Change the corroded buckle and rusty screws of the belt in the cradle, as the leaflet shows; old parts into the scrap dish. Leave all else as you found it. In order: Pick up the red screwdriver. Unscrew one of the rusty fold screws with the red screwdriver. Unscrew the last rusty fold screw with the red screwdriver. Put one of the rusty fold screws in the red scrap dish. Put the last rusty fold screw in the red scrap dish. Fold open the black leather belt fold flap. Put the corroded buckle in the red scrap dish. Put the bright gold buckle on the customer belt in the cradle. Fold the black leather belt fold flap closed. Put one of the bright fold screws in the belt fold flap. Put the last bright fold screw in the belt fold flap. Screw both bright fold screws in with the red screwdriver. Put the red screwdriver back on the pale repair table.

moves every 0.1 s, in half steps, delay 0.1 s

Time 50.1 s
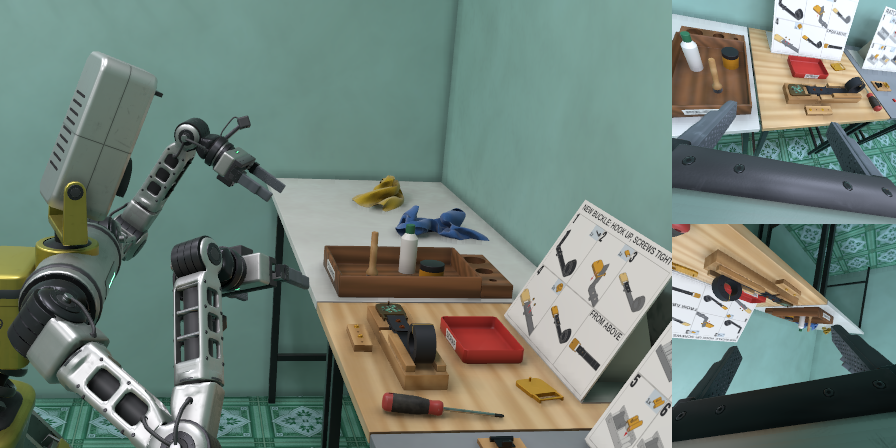C515 R485638640551544574414536538110e462669553 L478624756585549482483493402110e394659774

hold
R500496500 L500496500
R500488500e500488500 L500488500e500488500
R500478500e498478499 L500478500e500478500
R500468500e498468499 L500468500e500468500
R500458500e502458501 L500458500e500458500
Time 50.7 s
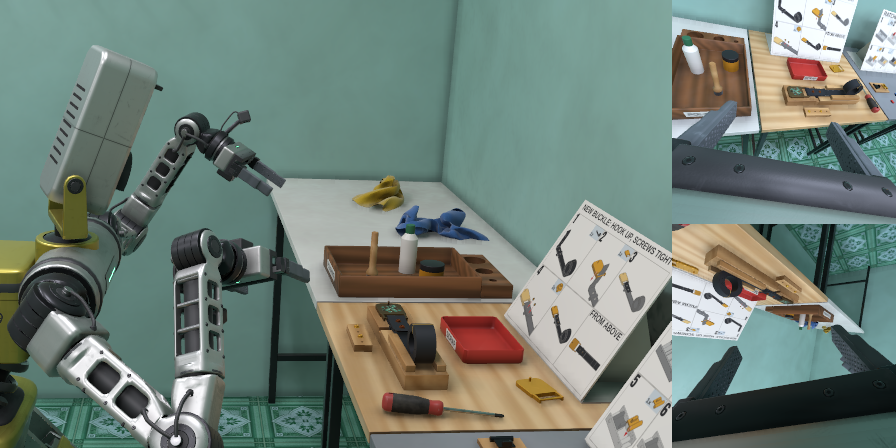C515 R485634640551544574414536538110e462666553 L478621756585549482483493402110e394656774

R500448500e505450503 L500450500e499448502
R500450500e504452502 L500450500e499450502
R500454500e502456501 L500454500e500454500
R500458500e500458500 L500458500e500458500
R500460500e500458500 L500458500e500460500
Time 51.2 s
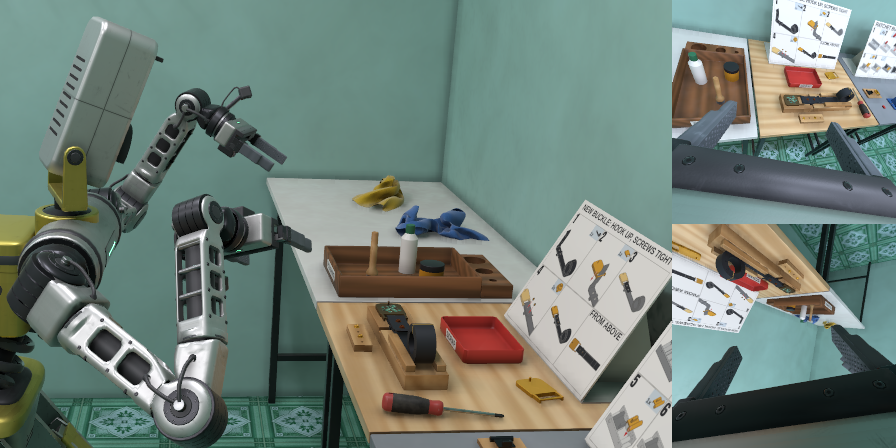C515 R485621640551544574414535538110e463653554 L478607756585549482483493402110e394643774

R500460500e500460500 L500458500e500460500
R500458500e500458500 L500458500e500458500
R500460500e498460499 L500462500e500462500
R500462500e498460499 L500462500e500462500
R500460500e500460500 L500460500e500460500
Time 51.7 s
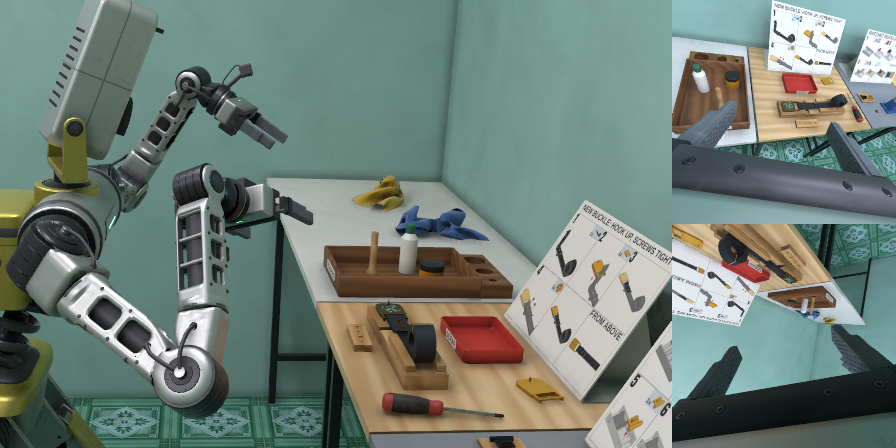C515 R485609640551544574414535538110e463642554 L478596756585549482483493402110e394631774

R500460500e500460500 L500458500e500460500
R500458500e500460500 L500458500e500458500
R500458500e500458500 L500460500e500458500
R500460500e498460499 L500462500e500462500
R500460500e500460500 L500460500e500460500
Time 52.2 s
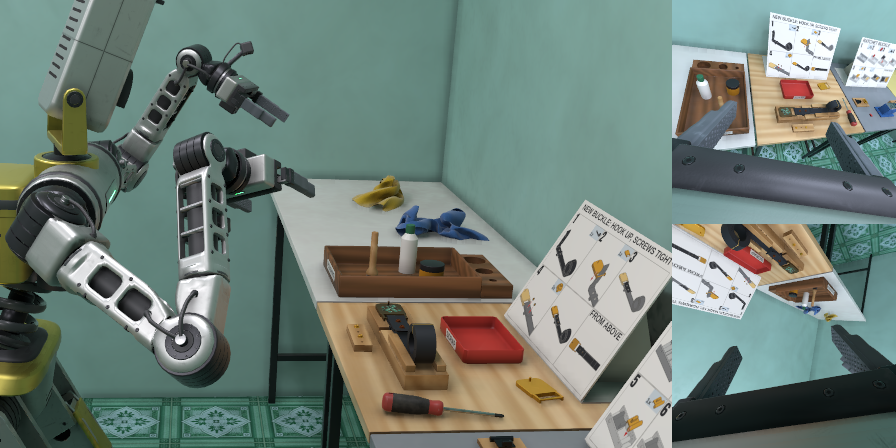C515 R485598640551544574414536538110e463631554 L478585756585549482483493402110e394620774

R500462500e500460500 L500460500e500460500
R500468500e496466498 L500466500e501468498
R500478500e493476497 L500478500e502480496
hold
R500498500 L500498500
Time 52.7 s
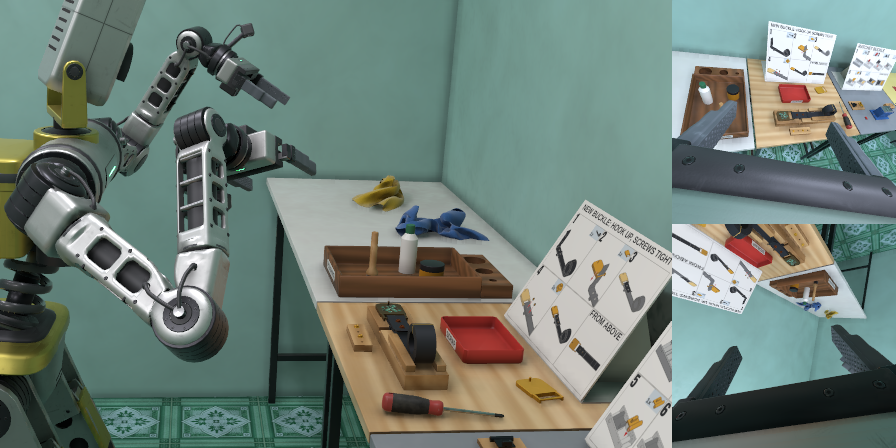C515 R485590640551544574414536537110e462621553 L478576756585549482483493402110e394611774

hold
hold
hold
hold
B505500501
B515500502
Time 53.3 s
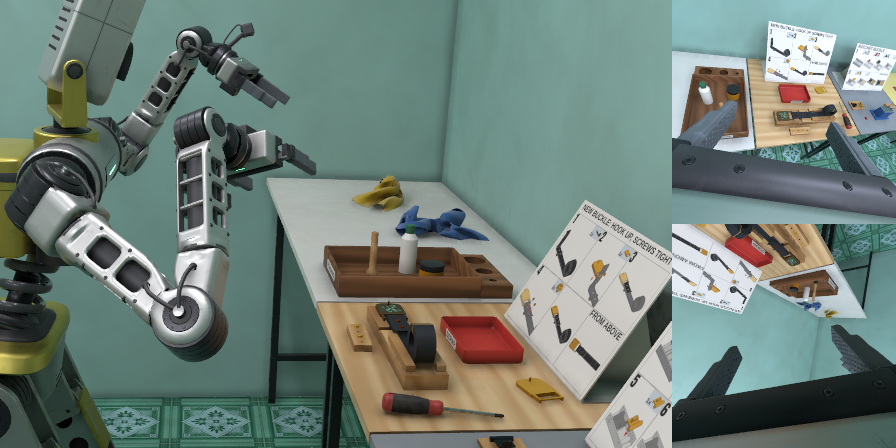C515 R485589640551544574414536537110e463621553 L478576756585549482483493402110e394611774

B527500503
B538500505
B548500507
B555501508
B560501508
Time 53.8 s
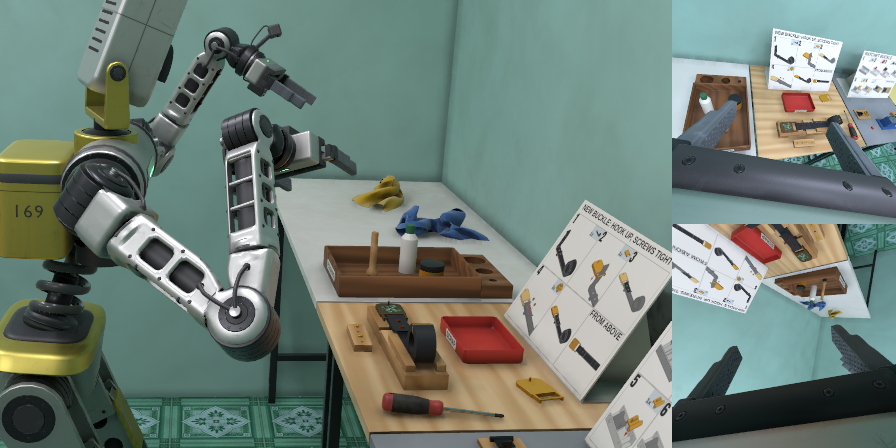C515 R504589644549544575414536536110e480621556 L495576759586549483485493401110e408611775

B563500508
B564500508
B562500508
B557501508
B550501507
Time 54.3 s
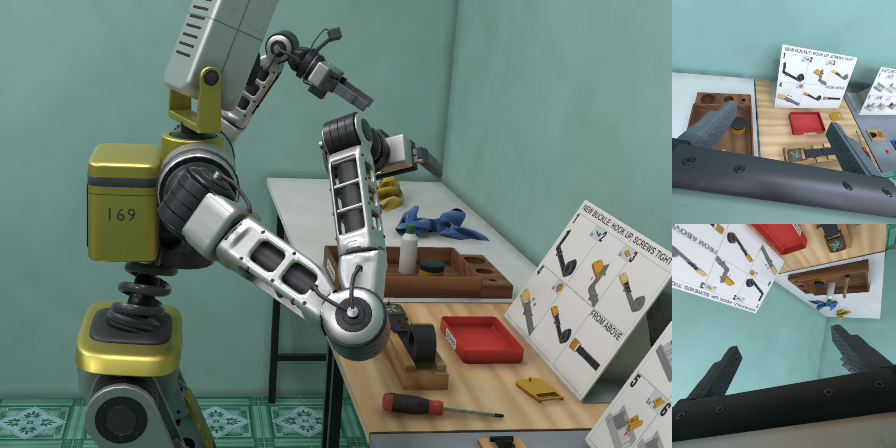C515 R539590651547544577413535533110e517621562 L526576766586549486488493401110e438611780

B542500506
B532500505
B520500503
B508500501
hold
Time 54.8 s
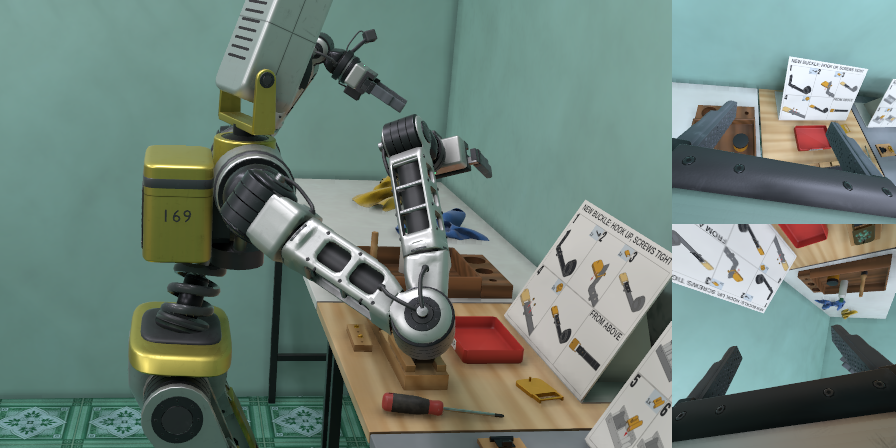C515 R557590656545544577412535532110e539621567 L542577771586549487490493401110e456611783

hold
hold
hold
hold
hold
E498507
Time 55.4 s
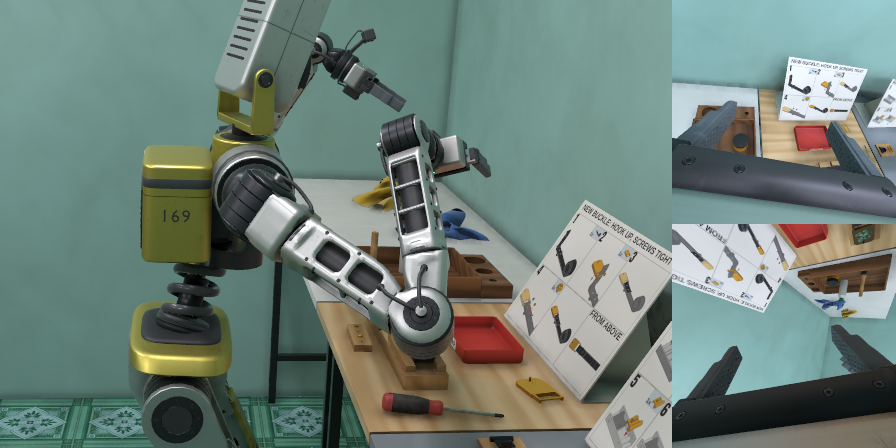C515 R557590655546544578412536532110e539621567 L541576770586549487490493401110e456611783

E493529
E485561
E477590
E473606
E474602
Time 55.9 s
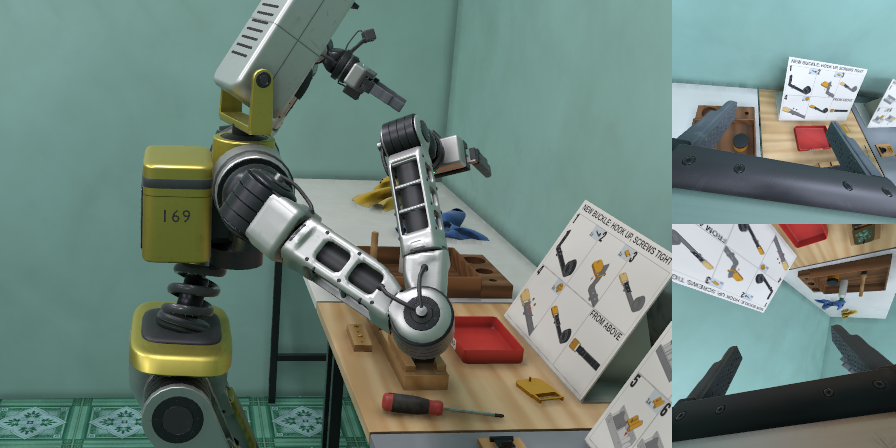C515 R557590655546544577412536532110e539621567 L541576771586549487490493401110e456611783

E480579
hold
hold
hold
hold
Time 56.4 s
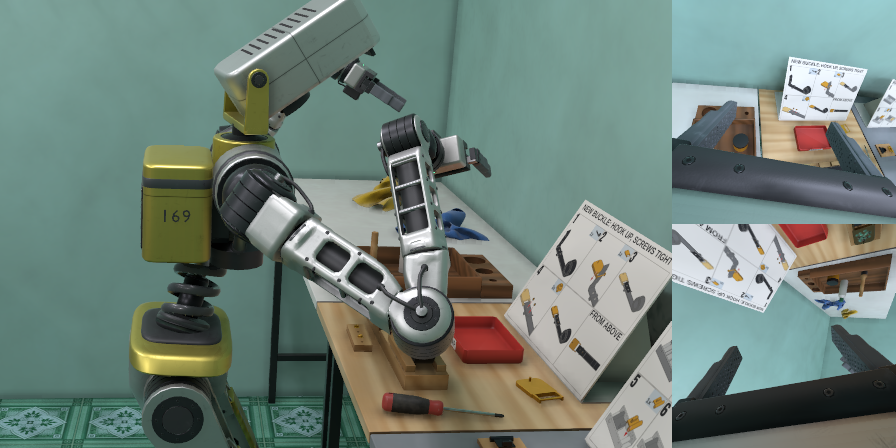C515 R557590655546544577412536532110e539621567 L541576771586549487490493401110e456611783

hold
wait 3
Le513510498
Le529516498
L500500500e536518496
Le536518494
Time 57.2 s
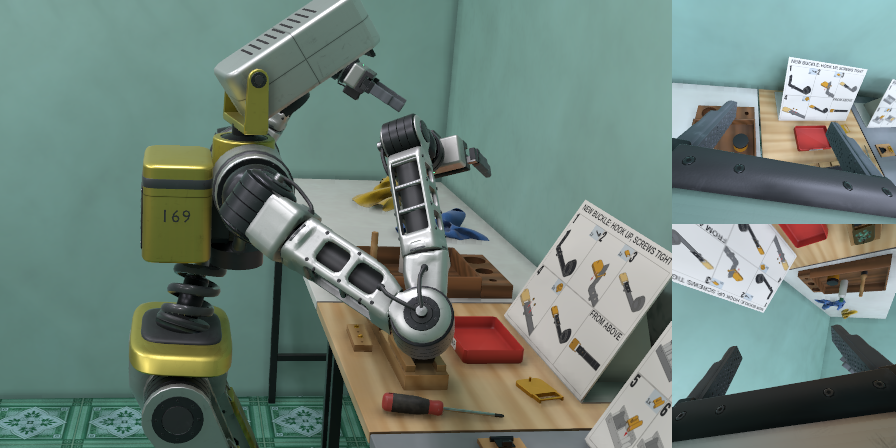C515 R557590655546544577412536532110e539621567 L541576771586549487490493401110e459613783

Le539518493
Le541518492
Le544516490
Le546516489
R502502494501502504460 L500504494499500502460e538512490
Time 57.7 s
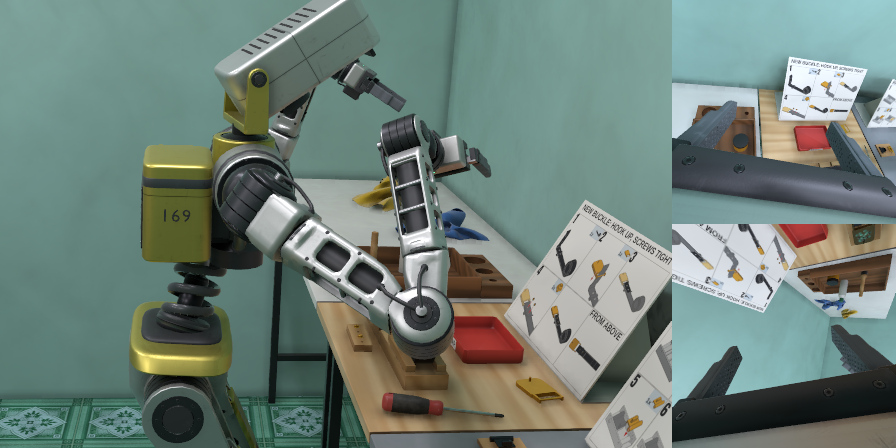C515 R557590655546544577412536532110e539621567 L541576771586549487490493401110e470618780

R506508477503510514460 L502512477501500504460e508504496
R514518456508520526460 L501522456502500507460e475494506
R520526433511532540500 L501534432502500511466e460484511
R526532416514540550500 L503544416503498516500e470478512
R529536408517544553460 L504548408502498518500
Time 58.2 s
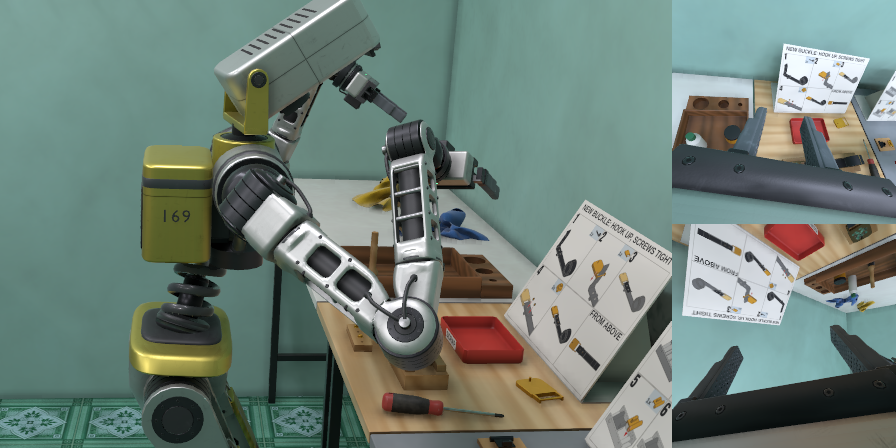C515 R560594644548550572414511550092e535623561 L542582759583555489491493401042e470618780

R530538407517548553479 L504546406502500518500
R529536408516550550500 L504546408502500518500e506452513
R526534410516550549500 L500546411500500517500e537464503
R526534410518552545500e455508471 L502544411501500515500e570484494
R528534410517554542500e459510477 L503544410501500515500e591488484
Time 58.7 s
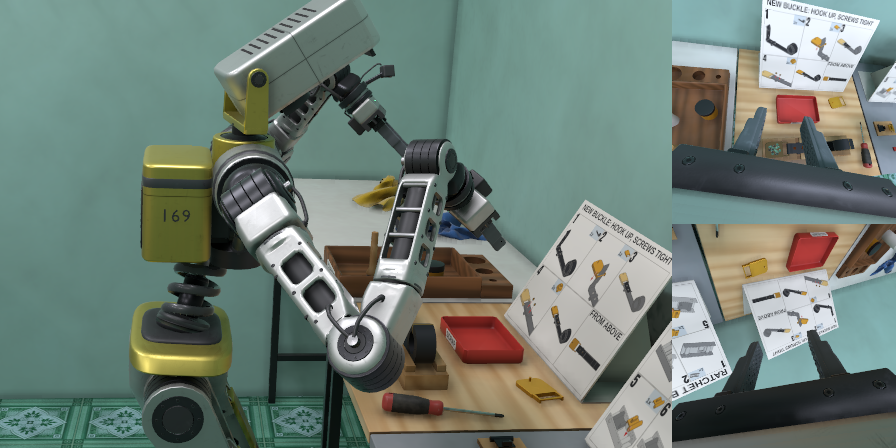C515 R568604618551563558452465580055e520626548 L542596734572568491493494400042e471607783

R529534408517556540500e463506480 L504546408502500518500e596480477
R528536406518558538500e464506481 L502546407502500518500e594470470
R526536410519556537500e466502481 L502548407502500518500e595466462
R524530417516552531500e463484472 L502548407502500518500e591464454
R519522437511542523500e472482477 L502548407502500518500e587458447
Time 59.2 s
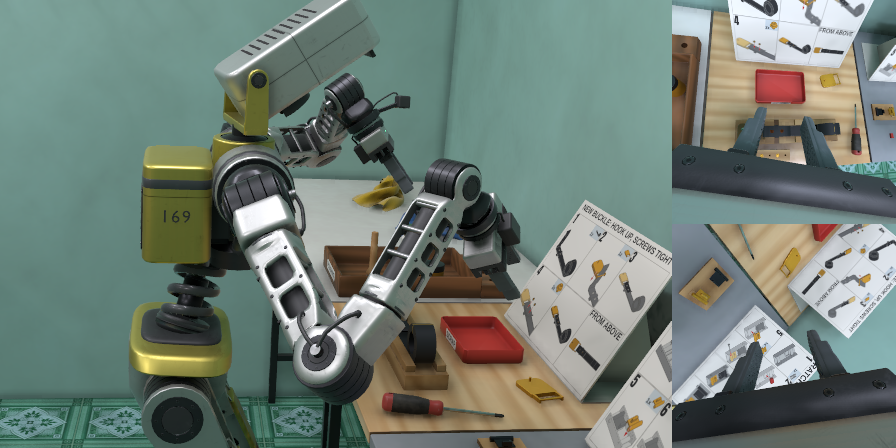C515 R575613593552573543514443581055e509628543 L543608708561579493494495400042e497601776

R511516457507530515500e483490488 L500548406502500518500e581454440
R508508479e493498495 L502548407500500517500e573450433
R502502494502504501500 L502546407500500517500e568460425
L502546407502500518500e566474418
L502546407502500518500e560484411
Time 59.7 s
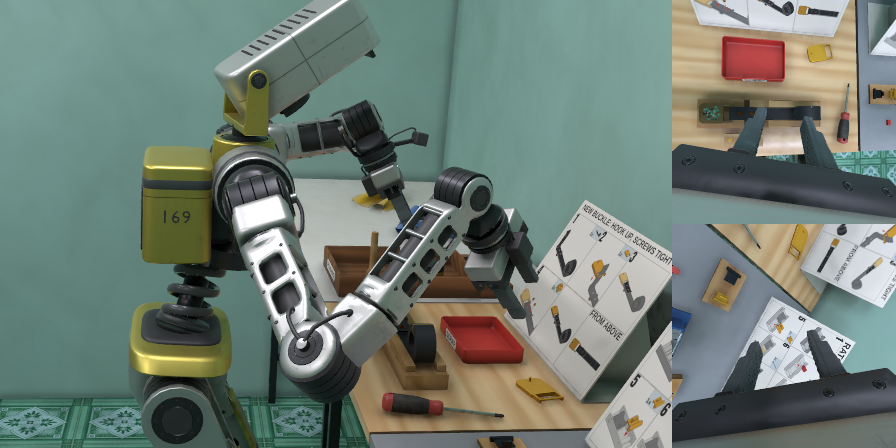C515 R578616585553576537534441573055e505626539 L544621682547588495496497400042e519589758

L502546407500500517500e551498406
L500548406500500517500e544512408
L501548404500500517500
L503546405502500518500
L502546407502500518500
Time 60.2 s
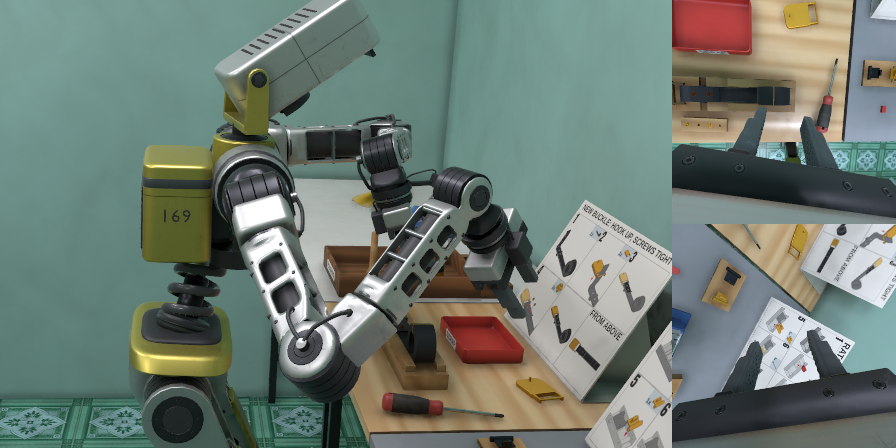C515 R577616585553576537534441573055e505626539 L544634656532595498497499400042e533589732

L500546406500500517500
L502548407500500517500
L502552411500500517500
L501566426499500515500
L501580445498500510500
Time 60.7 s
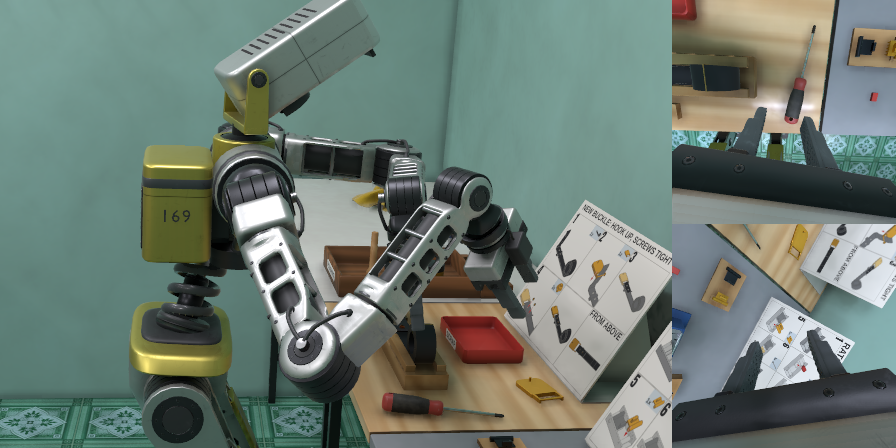C515 R577616585553576537534441573055e505626539 L544648632516599500498501400042e536596706

L500590470498500506500e489560472
L500590489e488564491
L501572498e492542499
L500548500e495524502
L500524500
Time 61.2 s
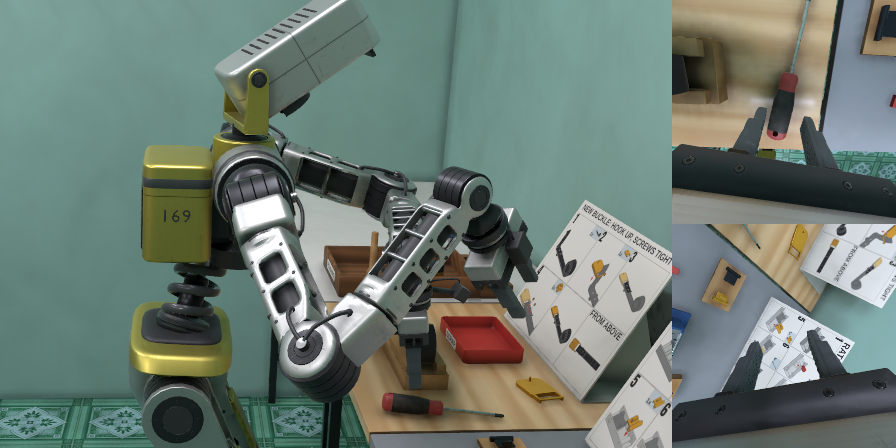C515 R578616585553576537534441573055e505626539 L545670626512599500498500400042e533609698

hold
hold
hold
L499516502
L501532503
L501538503
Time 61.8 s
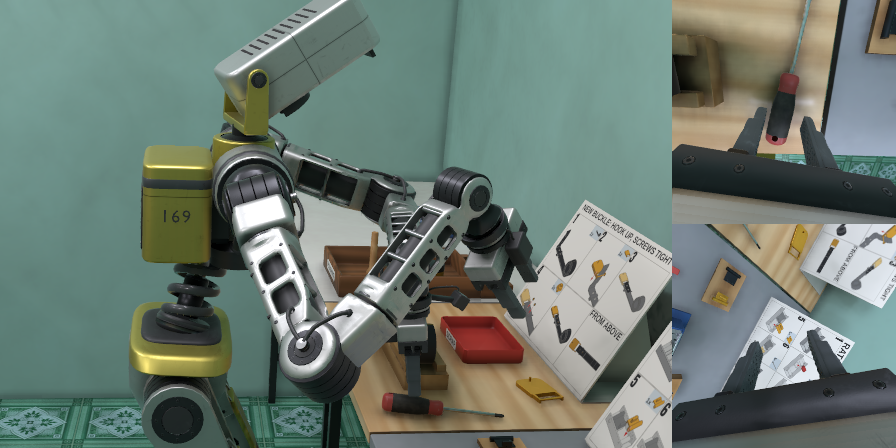C515 R577616585553576537534441573055e505626539 L544673626512599500498500400042e533611698

L502538501
L502534501
L502526501
L500514500
hold
